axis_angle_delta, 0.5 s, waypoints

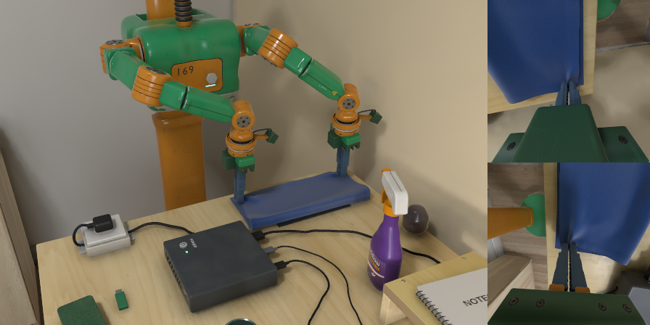R 325 24 768, -13 0 -99, 99 -2 -13, 2. L 333 319 768, -15 12 -98, -99 1 15, 3. Camera 1252 -361 1420, -80 35 -49, 41 91 -2

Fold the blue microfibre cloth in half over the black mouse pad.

right position: 0.0 0.0 -0.1; rotation: 0.74 0.67 0.02 0.2; gripper: 3.3
left position: 0.0 0.0 -0.2; rotation: 0.56 -0.83 -0.06 0.1; gripper: 3.4
